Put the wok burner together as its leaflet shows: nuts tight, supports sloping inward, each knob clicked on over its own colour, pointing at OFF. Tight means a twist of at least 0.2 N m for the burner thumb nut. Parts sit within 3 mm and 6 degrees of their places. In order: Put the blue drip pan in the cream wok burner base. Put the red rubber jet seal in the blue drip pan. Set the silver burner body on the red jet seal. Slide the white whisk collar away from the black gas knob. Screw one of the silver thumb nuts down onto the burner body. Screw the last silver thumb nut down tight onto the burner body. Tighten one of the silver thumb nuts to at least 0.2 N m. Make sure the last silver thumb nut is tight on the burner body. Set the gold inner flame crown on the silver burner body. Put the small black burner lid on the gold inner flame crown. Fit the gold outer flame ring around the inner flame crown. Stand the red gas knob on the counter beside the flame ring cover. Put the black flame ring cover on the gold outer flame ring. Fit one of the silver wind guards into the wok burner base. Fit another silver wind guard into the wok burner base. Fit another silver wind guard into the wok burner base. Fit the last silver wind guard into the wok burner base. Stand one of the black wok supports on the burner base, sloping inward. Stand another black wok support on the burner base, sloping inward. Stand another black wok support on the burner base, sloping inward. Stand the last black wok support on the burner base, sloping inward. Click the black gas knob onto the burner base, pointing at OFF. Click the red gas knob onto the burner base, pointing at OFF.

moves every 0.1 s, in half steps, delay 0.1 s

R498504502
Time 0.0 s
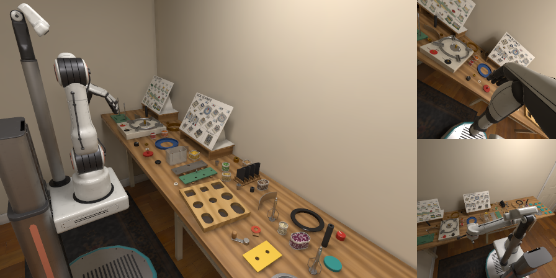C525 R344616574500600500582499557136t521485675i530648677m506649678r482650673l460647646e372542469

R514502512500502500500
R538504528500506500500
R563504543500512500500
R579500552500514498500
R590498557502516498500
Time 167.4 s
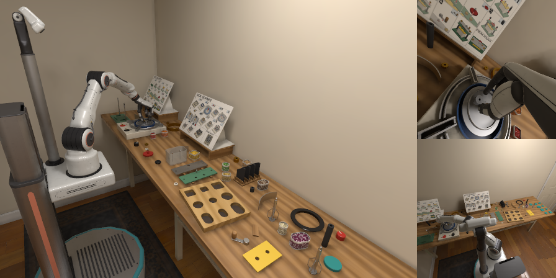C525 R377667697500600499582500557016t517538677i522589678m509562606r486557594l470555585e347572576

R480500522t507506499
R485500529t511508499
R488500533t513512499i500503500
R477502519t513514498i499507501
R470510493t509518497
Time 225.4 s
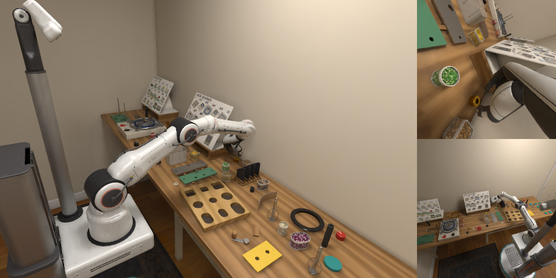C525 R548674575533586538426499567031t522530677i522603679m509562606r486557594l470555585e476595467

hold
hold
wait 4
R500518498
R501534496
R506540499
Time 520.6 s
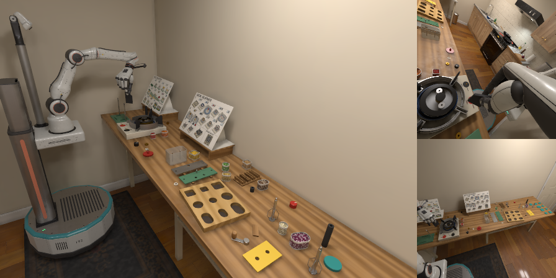C525 R346617697499600494478494403000t521555676i523578678m509564590r486560580l469559573e272552664

hold
hold
R499530496
R501560494t502524491i505476490
R501584492500498500500t502528489i505472487
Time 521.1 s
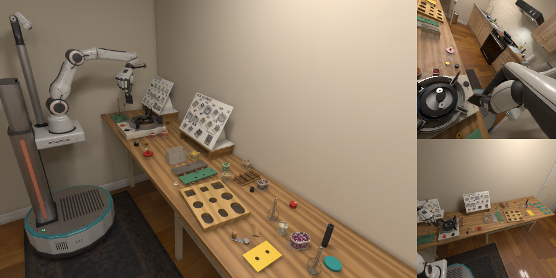C525 R346619697499600494478494403000t521555676i523578678m509564590r486560580l469559573e272552664

R499590492502498500500t503528489i504471487r499501499
R499578494
R499554496t505528489
R498526498
R498506498
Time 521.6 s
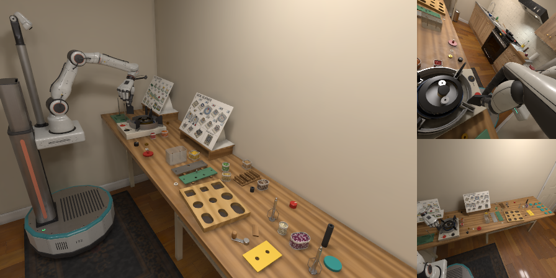C525 R347640696499600494478494403000t519556676i523578678m509564589r485561579l469559572e274554666

hold
hold
hold
hold
R499500496
R501500494t507528489
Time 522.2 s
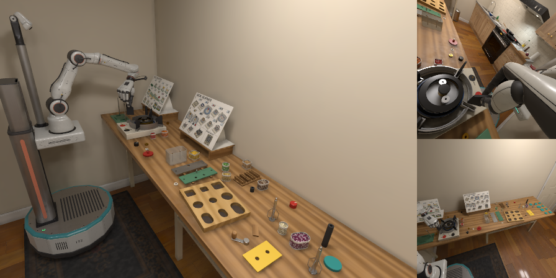C525 R347640696499600495478495403000t519556676i523578678m509564589r485561579l469559572e274554665

hold
hold
hold
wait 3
R498504498500504500500
R498508498500508500500
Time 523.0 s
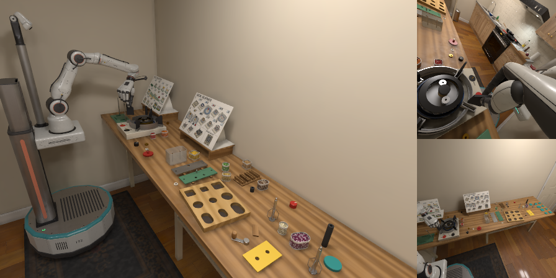C525 R347640696499600495478495403000t520556676i523578678m509564589r485561579l469559572e274554665

R498508498498510500500
R497508496498510500500t508529488
R497508496500510500500
R498508498500510500500
R498508498500510500500
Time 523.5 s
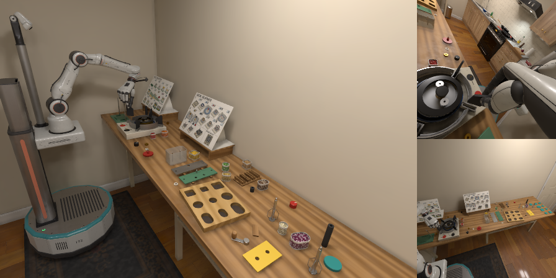C525 R347643696498600494470494405000t520556676i523578678m509564589r485561579l469559572e277555667

R498510498500510500500
R498516498500510500500
R498522498498510500500
R500530498
R500532498
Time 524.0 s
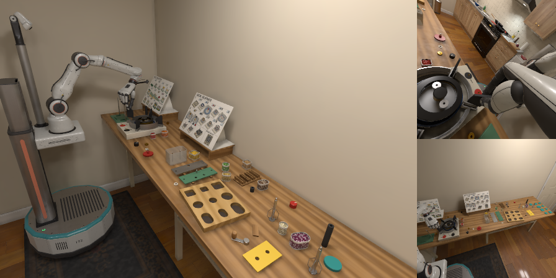C525 R346646696498600493461492408000t521556676i523578678m509564589r485561579l469559572e280557668

R497522496
R497506496502500498500
hold
hold
R498500500500496500500
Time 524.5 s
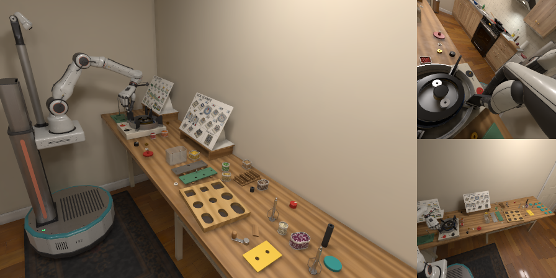C525 R346651696498600493460493409000t521556676i523578678m509564589r485561579l469559572e280558669

R498502500500492500500
R498502498502490500500
R498502498502490498500
hold
R498500498
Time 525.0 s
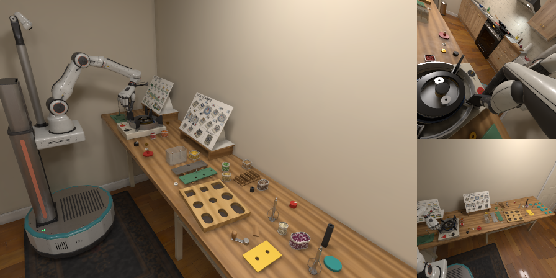C525 R346651696499600494466494406000t521556676i523578678m509564589r485561579l469559572e279557668

hold
hold
R498502498
R498508498
R497512496
R499512496
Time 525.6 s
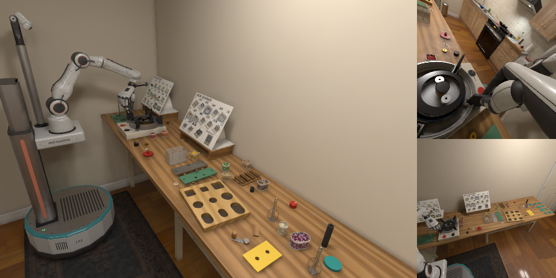C525 R346653696500600493467494406000t521556676i523578678m509564589r485561579l469559572e279557669

R499512496
R498512498
R498512498
R498512498
R497512496
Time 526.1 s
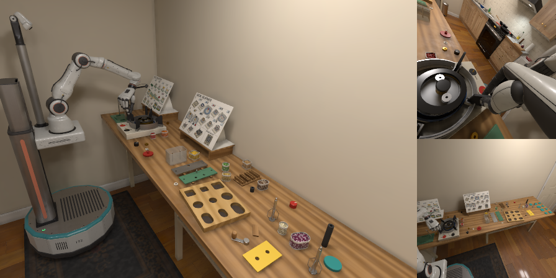C525 R346656696500600493467494406000t521556676i523578678m509564589r485561579l469559572e279558669

R498510498
R498510498
R500508498
R498500498
hold
